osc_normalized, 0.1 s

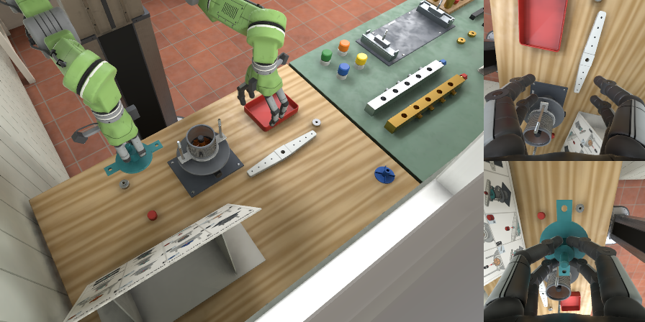R 489 -184 206, 0 1 -100, -100 0 0, 4, tips 19 -9 145, 18 11 145, -18 10 146, -18 -10 145. L 551 176 182, 1 0 -100, 98 19 1, 90, tips 18 53 146, 18 -53 147, -18 -53 147, -18 53 147. Base. Camera 1017 -222 901, -42 30 -85, 58 81 0

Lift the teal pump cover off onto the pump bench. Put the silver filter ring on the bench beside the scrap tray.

[-0.023, -0.027, -0.141, 0.000, 0.000, 0.000, 1.00, 0.000, 0.000, 0.000, 0.000, 0.000, 0.000, 0.000, 0.000, 0.000, 0.000, 0.000, 0.000, -0.027, -0.135, 0.035, 0.003, 0.001, -0.033, -0.44, 0.000, 0.000, 0.000, 0.000, 0.000, 0.000, 0.000, 0.000, 0.000, 0.000, 0.000, 0.000, 0.000, 0.000, 0.000]
